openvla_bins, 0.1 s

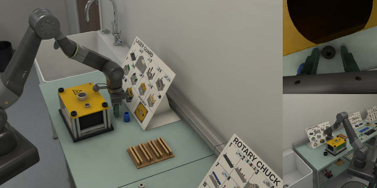R -121 87 1685, 1 82 57, -20 -55 81, 42. Base. Camera 1923, -1 -82 -57

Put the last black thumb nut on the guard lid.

128 128 128 128 128 128 4 128 128 128
